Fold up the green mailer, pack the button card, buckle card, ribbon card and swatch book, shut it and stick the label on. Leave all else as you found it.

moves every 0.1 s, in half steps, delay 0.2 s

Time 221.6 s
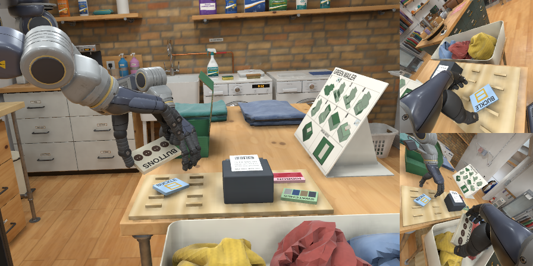C516 R473551403517597516574477564077t515501625i521596625m504591625r488588621l472590609e379494342 L478584473493600499428496569075t515498624i521408625m504409626r488408621l472406608e414553550

L465534468e483516487
L470542471e481516487
L480542483e482514489
L491536496
L496524501
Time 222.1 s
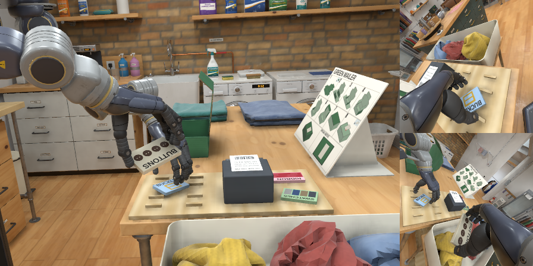C516 R473551403517597516574477564077t515501625i521596625m504591625r488588621l472590609e379495342 L472593467493600499428496570075t515498624i521408625m504409626r488408621l472406608e411556547

L498510502
hold
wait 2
L498500502
L498504502
L496506501
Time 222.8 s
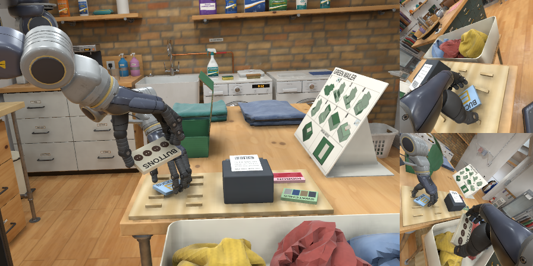C516 R473551403517597516574477564077t515501625i521596625m504591625r488588621l472590609e379494342 L471597466493600499428496570075t515498624i521408625m504409626r488408621l472406608e409558546

L496508501
L498508502
L498506502
Rt501516500i500485501m499499500 L496504503
L496504503
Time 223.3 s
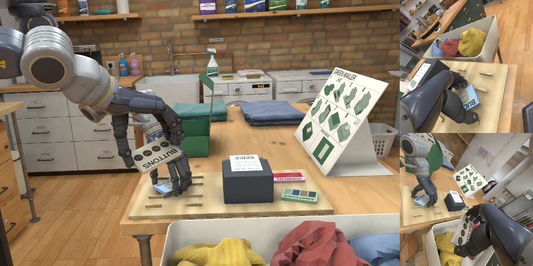C516 R473551403517597516574477564077t515501625i521596625m504591625r488588621l472590609e379494342 L471599467493600499428496569075t515498624i521408625m504409626r488408621l472406608e408558546

L498498502
hold
L498500500
hold
hold
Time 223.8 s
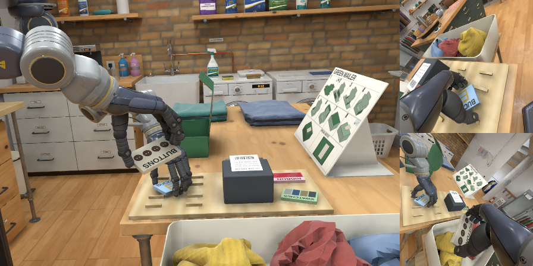C516 R473551403517597516574477564077t515501624i522596625m503591625r488588621l472590609e379495342 L471599467493600499428496570075t515498624i521408625m504409626r488408621l472406608e408558546

hold
Lt501498500i500502500m500501500r500502500l500502501
Lt501490500i500510500m500510500r500511500l500510502
Lt501488500i500512500m500512500r500512500l500512501
Lt500488500i500512500m500512500r500512500l500512500
Lt500490500i500505500m500505500r500505500l500504500
Lt500501500i499500500m500501500r500505500l500504500
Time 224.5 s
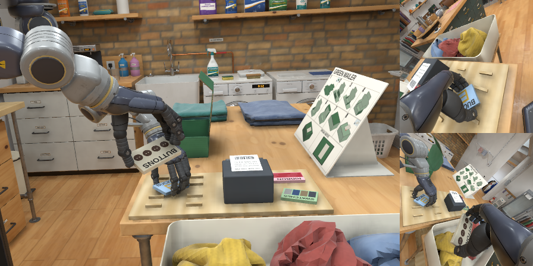C516 R473551403517597516574477564077t515501624i522596625m503591625r488588621l472590609e379494342 L471599466493600499428496570055t515489624i521419625m504419626r488419621l473418609e408558546

L496498503t500494499i500502499m500501499r499500500
Lt500488499i500506499m500503499r500501500
Lt500483498i500508499m500504499r500501500
Lt500485498
Lt500484498i500510499m500506499l500502500
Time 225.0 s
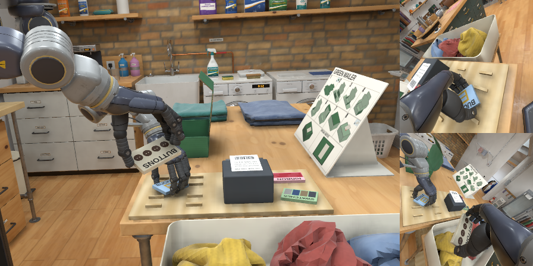C516 R473551403517597516574477564077t515501624i522596625m503591625r488588621l472590609e379494342 L471599467493600499428496570050t516486624i521421625m504421625r487421622l473423609e407558546

hold
Lr500503500l500502500
hold
L498482500
Ri498485501m501499501 L498460500
L500434500
L500414502
L496432501
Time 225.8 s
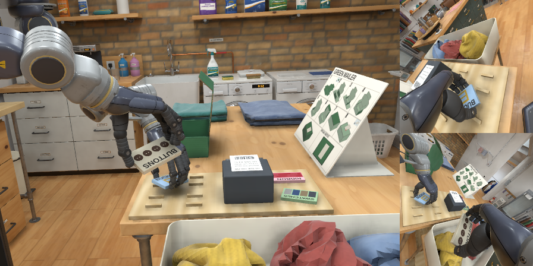C516 R473551403517597516574477564077t515501624i522596625m504591625r488588621l472590609e379494342 L471593466493600499428496569050t516487624i521422625m504421625r487422622l473426609e409558546

Rt499497500i500501500m500497500r500501500l500501500 L496472501
Rm500498499
L498498502
hold
hold
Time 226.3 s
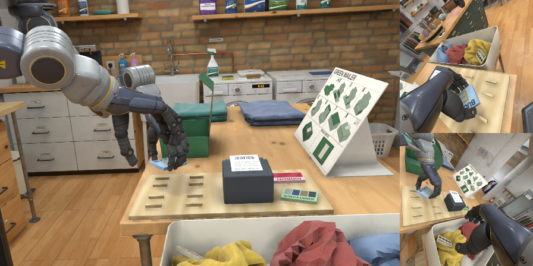C516 R473551403517597516574477564067t515506625i521588626m504589625r488589621l473590609e379495342 L471582466493600499428496570050t516487624i521422625m504421625r487422622l473426609e414554547

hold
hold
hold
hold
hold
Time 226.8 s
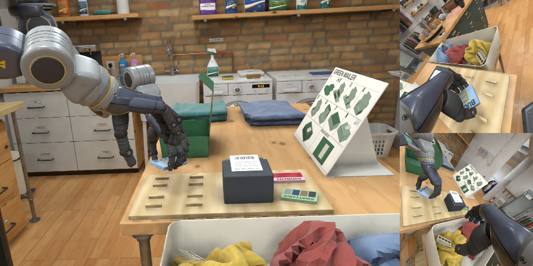C516 R473551403517597516574477564069t515505625i521589626m504588625r488589621l473590609e379494342 L471582466493600499428496570050t516487624i521422625m504421625r487422622l473426609e414554547

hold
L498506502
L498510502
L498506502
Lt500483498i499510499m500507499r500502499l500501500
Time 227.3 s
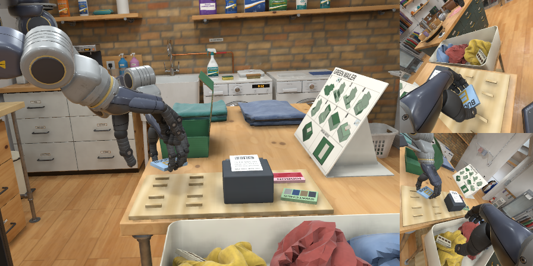C516 R473551403517597516574477564069t515505625i521589626m504588625r488589621l473590609e379494342 L471583466493600499428496570050t516487624i521422625m504421625r487422622l473426609e414554547

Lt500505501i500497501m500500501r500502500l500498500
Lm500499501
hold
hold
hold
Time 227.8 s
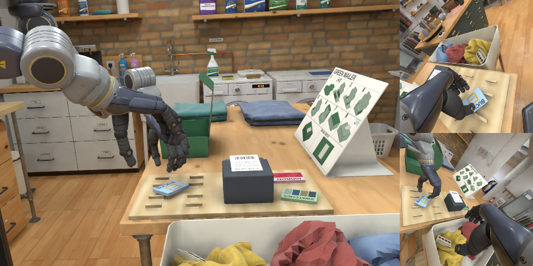C516 R473551403517597516574477564069t515505625i521589626m504588625r488589621l473590609e379494342 L471584466493600499428496569037t515478624i521427625m504426625r487425622l473424609e414555547

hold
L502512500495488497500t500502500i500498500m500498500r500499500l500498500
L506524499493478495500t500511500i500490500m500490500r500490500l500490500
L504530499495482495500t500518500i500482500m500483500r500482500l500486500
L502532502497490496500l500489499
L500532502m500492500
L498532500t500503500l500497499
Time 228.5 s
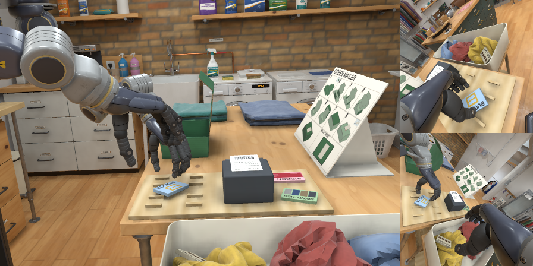C516 R473551403517597516574477564069t515505625i521589626m504588625r488589621l473590609e379494342 L473588466496600495421500561059t515490624i521416626m504416626r487415622l473413609e408558545

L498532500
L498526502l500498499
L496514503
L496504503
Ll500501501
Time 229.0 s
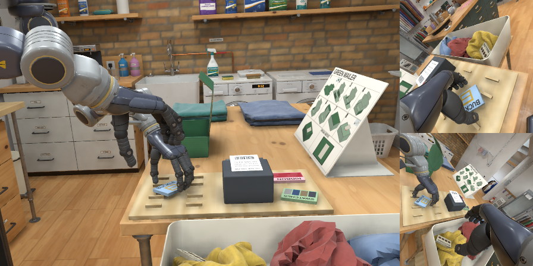C516 R473551403517597516574477564069t515505625i521589626m504588625r488589621l473590609e379494342 L473597466497600495420500560075t515498624i521408625m504408626r487408622l473407608e404561543

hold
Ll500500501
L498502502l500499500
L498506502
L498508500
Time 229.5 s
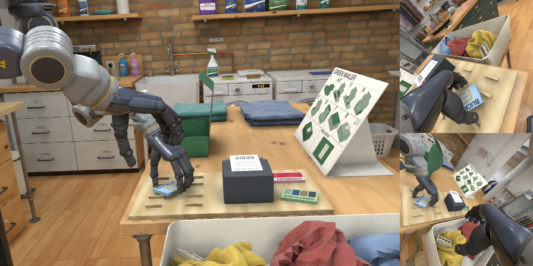C516 R473551403517597516574477564069t515505625i521589626m504588625r488589621l473590609e379494342 L473598466497600495420501560075t515498624i521408625m504408626r487408622l473407608e403561543

L498506500
L496506501
L496506503
hold
hold
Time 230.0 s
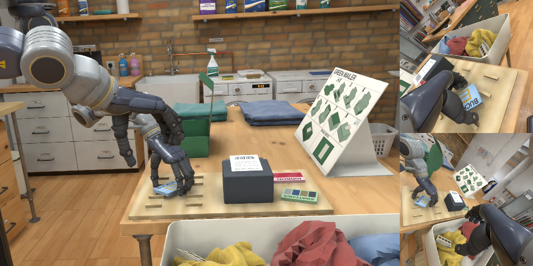C516 R473551403517597516574477564069t515505625i521589626m504588625r488589621l473590609e379494342 L473600466497600495420501560075t515498624i521408625m504408626r487408622l473406608e402561543

Lt500495500i500505500m500504500r500504500l500502501
Lt500487500i500513500m500512500r500512500l500510502
Lt500487500i500512500r500512500l500510501
Lt500488500i500512500m500512500r500512500l500512500
Lt500502500i500501500m500505500r500505500l499504500
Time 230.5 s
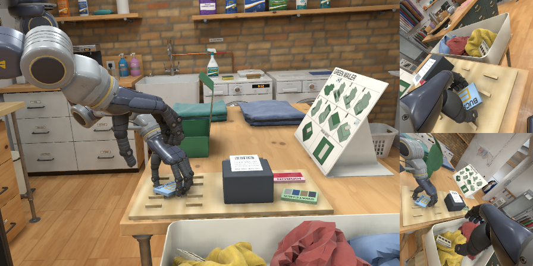C516 R473551403517597516574477564069t515505625i521589626m504588625r488589621l473590609e379494342 L473600466497600495420501560059t515490624i521417625m504415626r487416622l473414610e402562543

Li500499500m500505500r500499500l500505500
Lt500496500i500502500m500501500r500501500
Lt500488499i500506499m500503499l500503500
Lt501482498i500510499m500504499
Lt501483498m500505499r500503499
Lt501482498i499511499m500507499l500502500
hold
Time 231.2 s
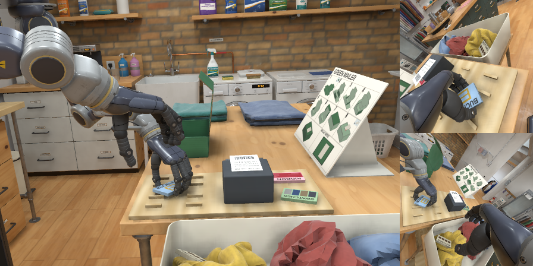C516 R473551403517597516574477564069t515505625i521589626m504588625r488589621l473590609e379494342 L473600466497600495420501560051t515487624i521422625m504421625r487421622l473424609e402562543

hold
hold
L498486502e511494506
L498470502e518492509
L498444500e524488508
L498426500e534484508
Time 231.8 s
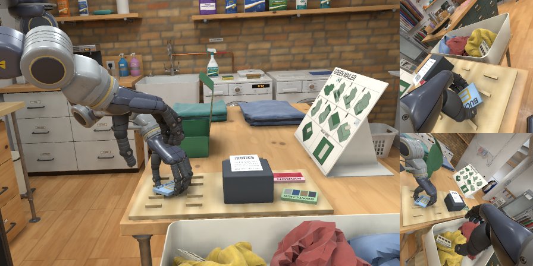C516 R473551403517597516574477564069t515505625i521589626m504588625r488589621l473590609e379494342 L473599466497600495420500560050t516487625i521422626m504422626r487421621l473426609e403561543

L498418502e540478508
L496424501t499482497e540478506
L496452503
hold
L498498500
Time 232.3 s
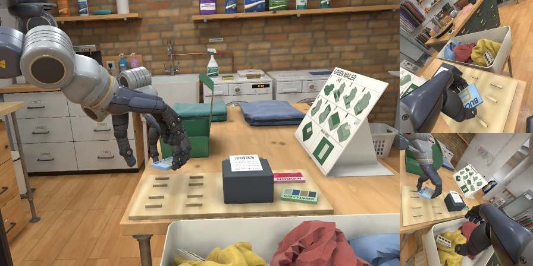C516 R473551403517597516574477564069t515505625i521589626m504588625r488589621l473590609e379494342 L473581466497600495420501560050t516487625i520422626m504422626r487422621l473426609e411557545

hold
R500502502498500502500t500497499i500503499m500503500r500504500l500504499
R515522505488500513500
R530542508478500521500t500498500i500502500m500503500
R537548513474500523500
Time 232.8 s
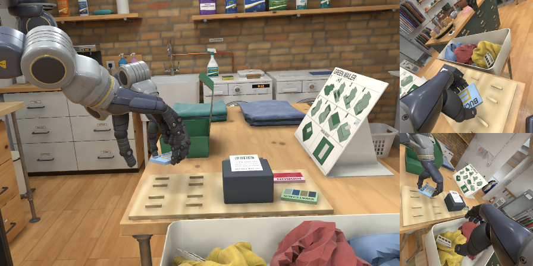C516 R473551403516597516574478564070t515504625i521589626m504589625r488590621l473591609e380494342 L473579466497600495420501560050t515487624i520422626m504422626r487422621l473426609e413556545

R537548513474502525500e630444519
R535546513472502526500e629456532
R533544512472500524500e620476539
R531546512472500524500e613492547
R531548512472500526500e606504552
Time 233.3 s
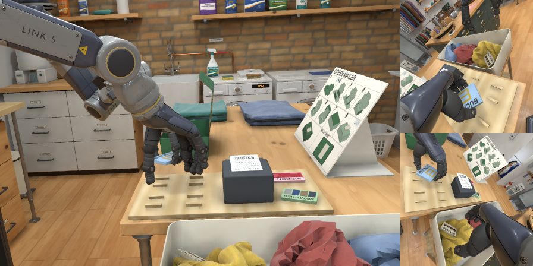C516 R483565405492599492575511565075t515502624i521591626m504592625r488593621l473594608e414479345 L473579466497600495420500560050t515487624i520422626m504422626r487422621l473426609e413556545

R533550514474500525500e602516561
R533552514474502523500
R531560512474500523500 L498498502
R527568511478500521500
R514568507486500513500e549548551
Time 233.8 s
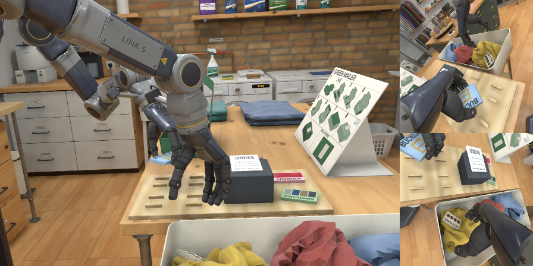C516 R492579407469589468569545557075t515502624i521591626m504592625r488593621l473594608e442482360 L473579466497600495420501560050t515487624i520422626m504422626r487422621l473426609e413556545

R500558502
R496532501498500498500
hold
R498498500
hold
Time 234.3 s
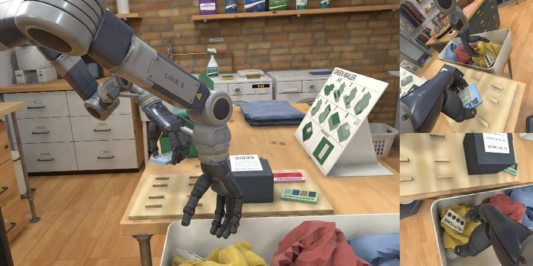C516 R495595408459581458563559551075t515502624i521591626m504592625r488593621l473594608e454493371 L473579466497600495420501560050t515487624i520422626m504422626r487422621l473426609e412556545

R498500502
hold
hold
R497498505
hold
hold
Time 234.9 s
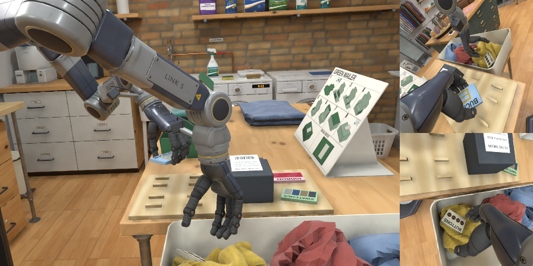C516 R495595408459581458563558551075t515502624i521591626m504592625r488593621l473594608e454493371 L473579466497600495420501560050t515487624i520422626m504422626r487422621l473426609e412556545

hold
R498514509
R495532515500500502500
R493538516498500502500
R492538512
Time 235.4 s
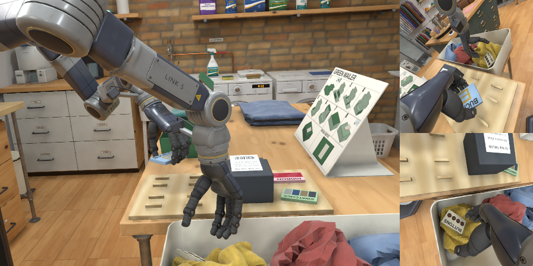C516 R495596409459581458563558551075t515502624i521591626m504592625r488593621l473594608e454494372 L473579466497600495420501560050t515487624i520422626m504422626r487422621l473426609e413556545

R494534509e502542508
R495530505500500500500
R496528501
R496524501
R496512503
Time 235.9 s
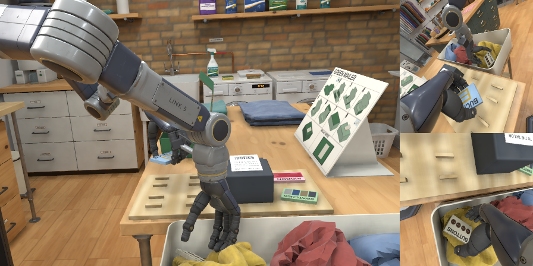C516 R494606412458580457562560550075t515502624i521591626m504592625r488593621l473594608e455503375 L473579466497600495420501560050t515487624i520422626m504422626r487422621l473426609e412556545

R498502502
hold
hold
hold
hold
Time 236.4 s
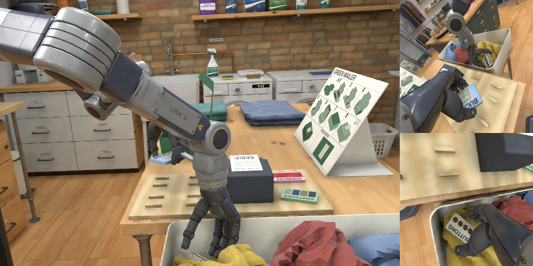C516 R494610412458580457562560550075t515502624i521591626m504592625r488593621l473594608e455506376 L473579466497600495420501560050t515487624i520422626m504422626r487422621l473426609e412556545

R498498500
R498496498
hold
R498498500
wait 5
R496502501
